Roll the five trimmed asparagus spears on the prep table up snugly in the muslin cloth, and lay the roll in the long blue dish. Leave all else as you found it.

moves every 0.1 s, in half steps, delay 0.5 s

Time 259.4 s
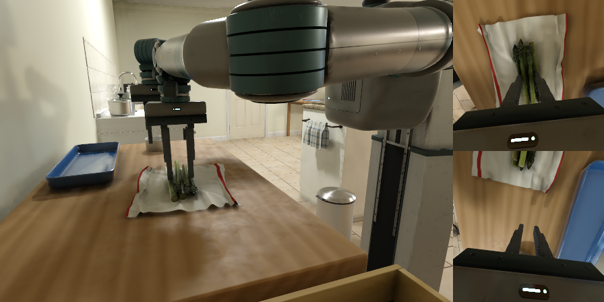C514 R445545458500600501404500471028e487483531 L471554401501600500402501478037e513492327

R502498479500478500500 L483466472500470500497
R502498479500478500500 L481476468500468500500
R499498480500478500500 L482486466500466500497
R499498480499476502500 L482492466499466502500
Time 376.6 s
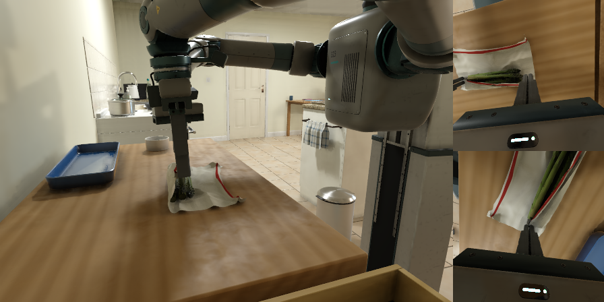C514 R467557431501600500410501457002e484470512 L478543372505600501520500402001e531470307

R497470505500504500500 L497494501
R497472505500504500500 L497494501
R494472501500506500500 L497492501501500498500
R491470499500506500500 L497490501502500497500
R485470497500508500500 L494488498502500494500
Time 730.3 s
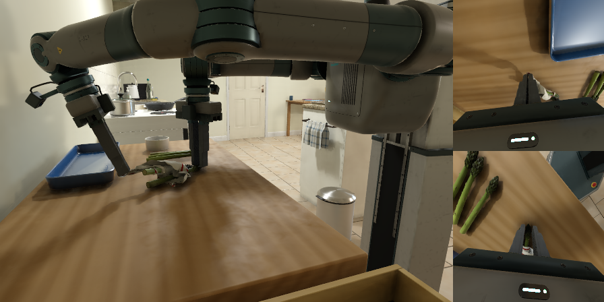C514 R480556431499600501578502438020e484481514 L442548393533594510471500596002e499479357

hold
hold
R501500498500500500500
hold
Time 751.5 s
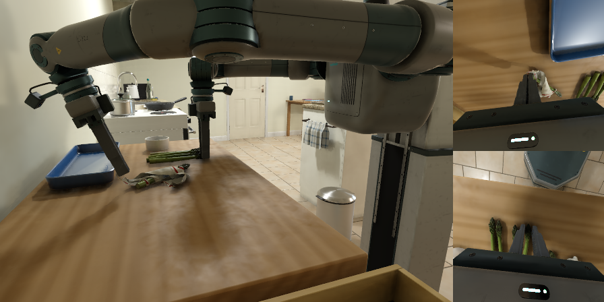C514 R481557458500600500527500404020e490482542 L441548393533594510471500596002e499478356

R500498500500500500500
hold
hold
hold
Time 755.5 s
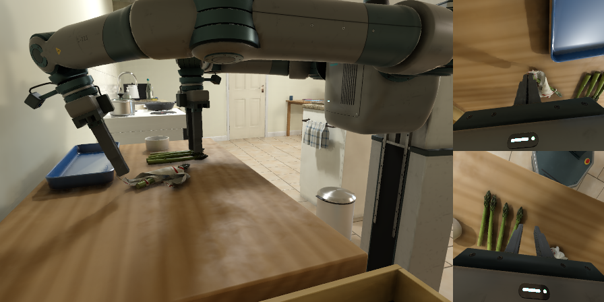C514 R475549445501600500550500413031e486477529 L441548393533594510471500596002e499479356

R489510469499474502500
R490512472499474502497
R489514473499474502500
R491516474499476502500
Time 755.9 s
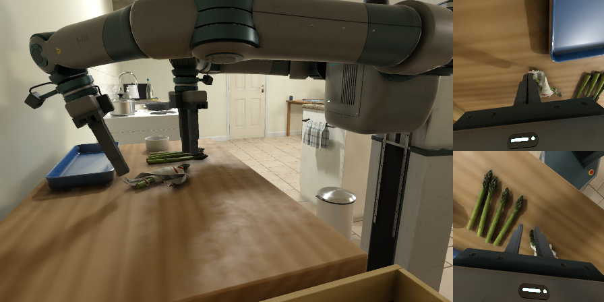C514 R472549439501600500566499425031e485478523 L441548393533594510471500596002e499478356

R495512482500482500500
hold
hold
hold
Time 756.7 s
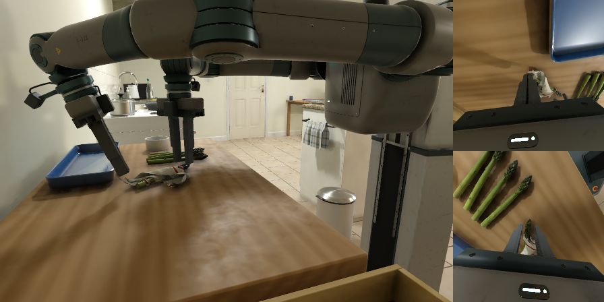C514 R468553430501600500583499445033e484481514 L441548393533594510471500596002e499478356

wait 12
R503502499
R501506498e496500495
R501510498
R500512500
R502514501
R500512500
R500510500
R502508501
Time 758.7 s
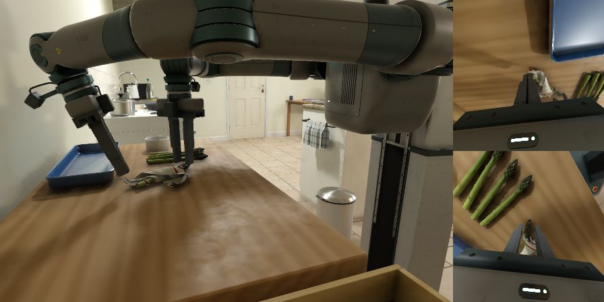C514 R469554430501600500584499445033e484481514 L441548393533594510471500596002e499478356

hold
hold
hold
hold
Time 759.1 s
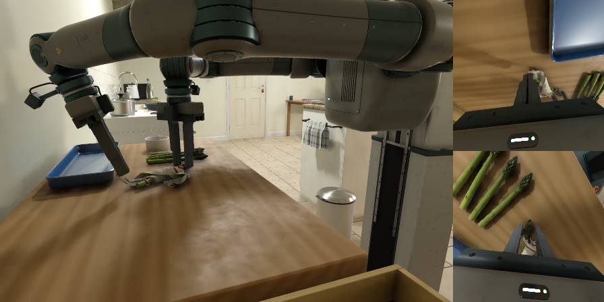C514 R468556430501600500584499445033e484482513 L441548393533594510471500596002e499478356

hold
hold
R502498501499500502495
hold
R502498501500500500495
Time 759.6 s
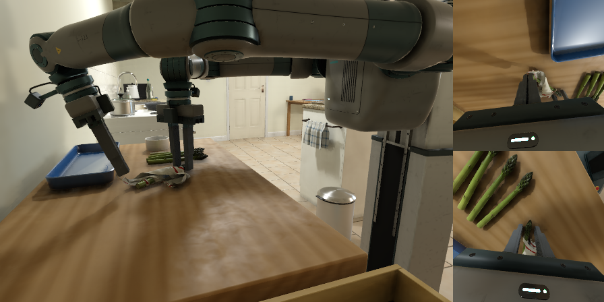C514 R468558430501600500584499445033e484482513 L441548393533594510471500596002e499478356

hold
R503498499500500500495
hold
R503498499500500500495
hold
R502498501500500500495
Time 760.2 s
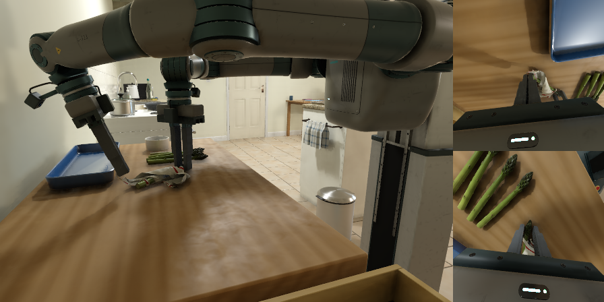C514 R468558430500600500584500445024e484482513 L441548393533594510471500596002e499478356

hold
R502498501500500500505
hold
hold
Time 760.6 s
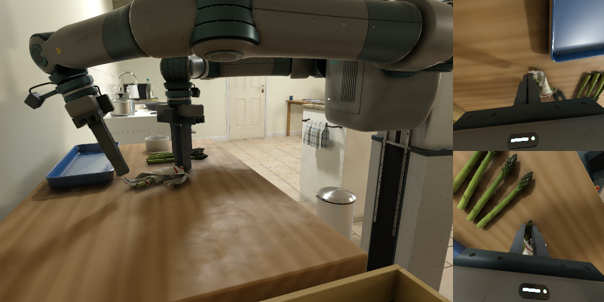C514 R468558430500600500584500445019e484482513 L441548393533594510471500596002e499478356

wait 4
R503498502 L504498501500500500505
R506496506 L503498499499500502500
R511496509500502500500
R512496511 L501498498
R513496509500504500500 L501500498501500503500
R513496509 L501500498
R513496509 L502500497499500504500
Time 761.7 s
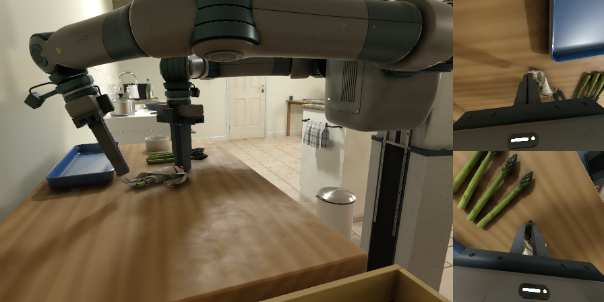C514 R468558430501600500584499445018e484482513 L441548393533594510471500596002e499478356

R514496512500502500500 L501500498
R514496512 L501498498
R514496512500502500500 L501498498499500502500
R512496511500502500500 L501498498498500503500
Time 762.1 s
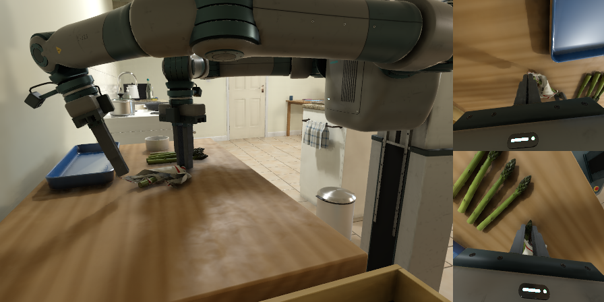C514 R470557431501600500583499444018e484482515 L441548392532594510471500596002e499478356

R512496511500504500500 L501498496
R515496510 L501498496499500504500
R515496510
R514496512502502501500 L501498498
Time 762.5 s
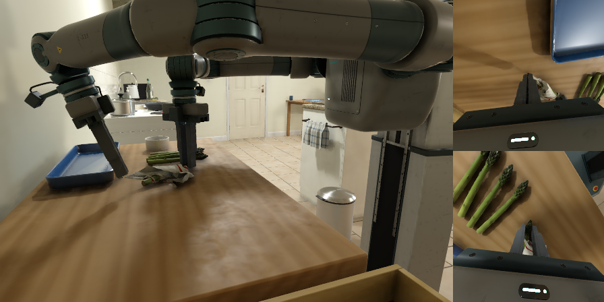C514 R472557433501600500582500443018e484482517 L441548392531595509471500596002e500477354

R514496512 L499498497498500503500
R514496512501502498500 L499500497
R512496511501502498500 L501500496498500503500
R512496511
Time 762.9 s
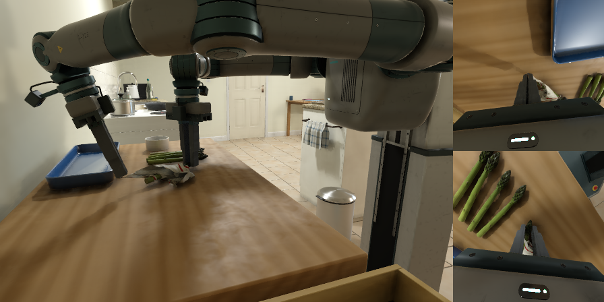C514 R473556434500600500581500442018e484482519 L441549391530595509471500596002e500477353

R512496511500504500500 L502500497499500504500
R514496512 L502500497
R514496512
R514496512500502500500 L501498498
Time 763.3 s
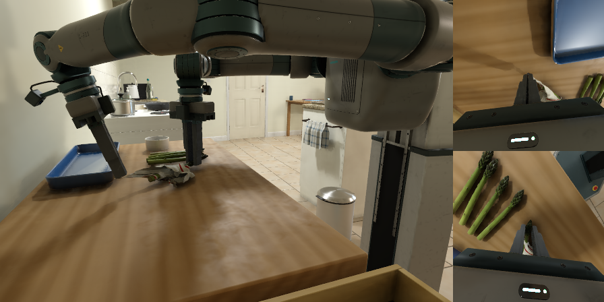C514 R475556436500600500581500441018e484481520 L440549391528596508471500596002e500477353

R512496511 L499498497498500503500
R512496511501502498500 L499500497
R513496509501502498500 L501498496499500504500
R515496510 L501498496499500504500
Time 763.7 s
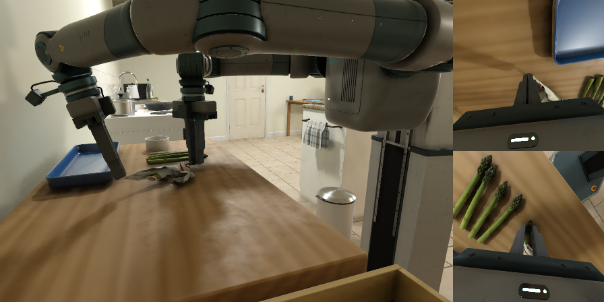C514 R477556438500600500579500439018e485481522 L440549390526596508471500596002e501477351

R515498510500504500500 L501498496
R515498510
R512498511 L501500498499500502500
R512496511500502500500 L501500498
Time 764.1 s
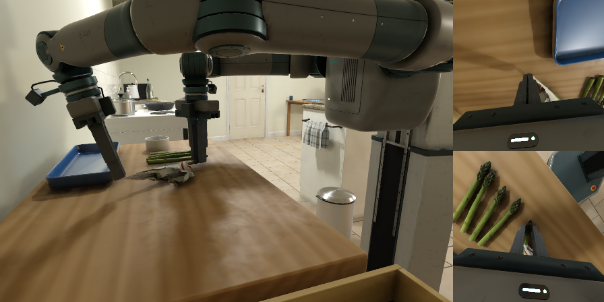C514 R479555439500600500579500438018e485481524 L440549390525596507471500596002e501477350

R512496511 L502500497498500503500
R512496511500504500500
R514496512 L502498497499500504500
R513496509 L501498498
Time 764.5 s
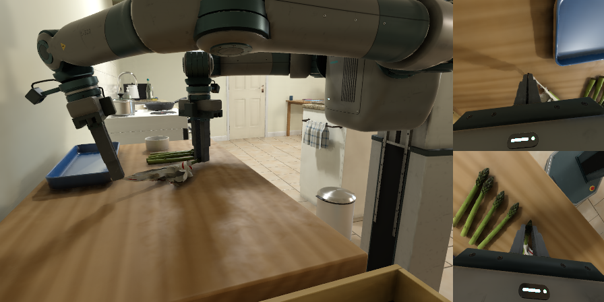C514 R481555441500600500578500437018e485481525 L440549389524597507471500596002e502476349

R513496509500502500500 L499498497
R513496509 L499498497501500503500
R514496512500502500500 L499500497498500503500
R512496511
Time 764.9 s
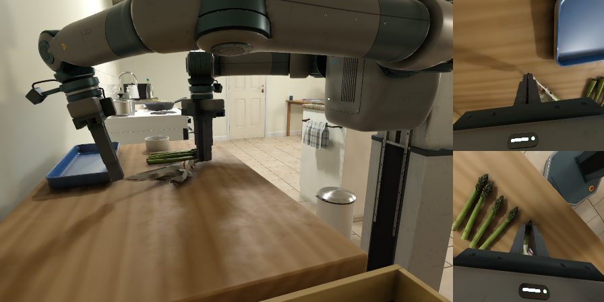C514 R482555443500600500577500436018e486481527 L439550389522597506471501596002e502476348

L501498498
hold
hold
hold
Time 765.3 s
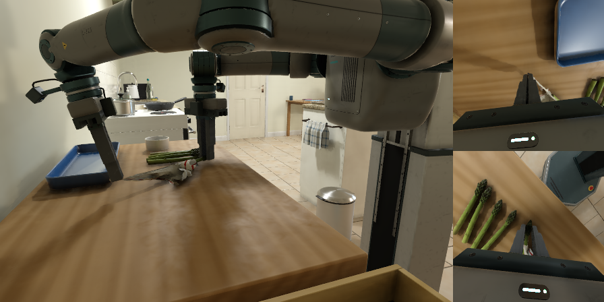C514 R484555444500600500576500435018e486480529 L439550388521598507471500596002e502476347

hold
hold
hold
hold
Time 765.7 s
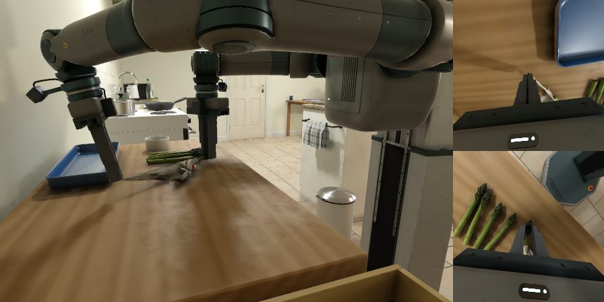C514 R485554445500600499575500434018e486480530 L439550388520598506471500596002e502476347

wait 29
L501498498501500503490
L501498496
L497498493499498504500
L497498491
L495496489497500505500
R503498502 L493496488497500505500
L493498488498500506500
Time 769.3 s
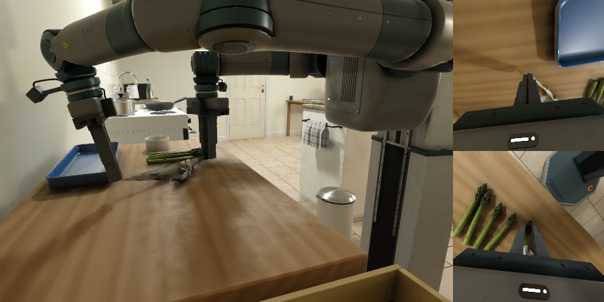C514 R485554445500600499575500434018e486480530 L439550388520598506471500596002e502476347

L492498487
L493498486498500506500
L493498488
L493498488497498505500
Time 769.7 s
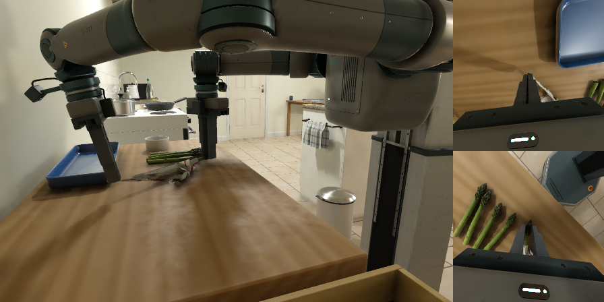C514 R485554445500600499575500434018e486480530 L438550387518598505471500596002e503476346

L494498491497498505500
L493498488
L494498491498500506500
L497498491
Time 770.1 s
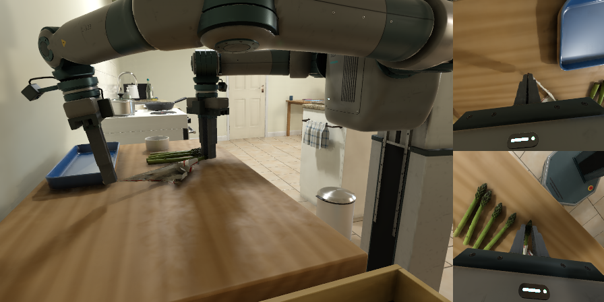C514 R485554445500600499575500434018e486480530 L437550385516599505472500596002e503476345

L497496491498500506500
L497496491e497496505
L496496492499500504500
L494498491499500504500
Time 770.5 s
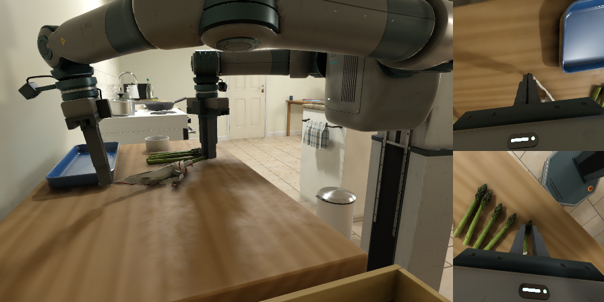C514 R486554445500600500575500434018e486480530 L435550383513599504471500596002e504476344

L494498491498500506500
L495498489
L497496491498500503500
L497496491498500503500
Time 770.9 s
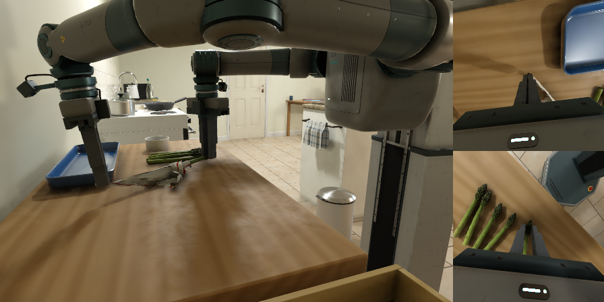C514 R486554445500600500575500434018e486480530 L434550381511599503471500596002e504475343

L494496491498500506500
L494498491
L494498491499500504500
L494498491499500504500
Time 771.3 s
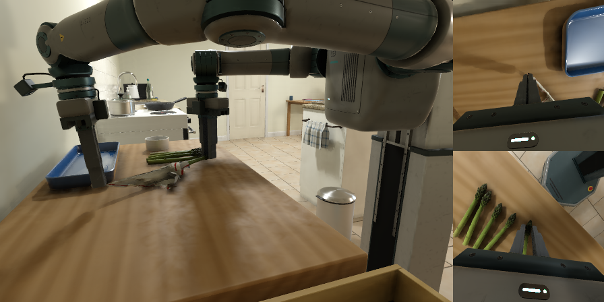C514 R486554445500600500576500434018e486480530 L433550380508600503471500596002e505474342

L494498491498500506500
L496498492
hold
hold
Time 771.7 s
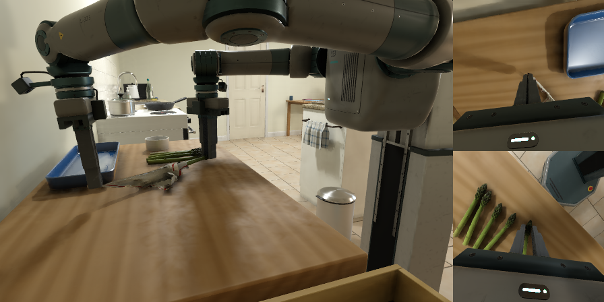C514 R486554445500600500576500434018e486480530 L432550378506600502471500596002e505474341

hold
hold
hold
hold
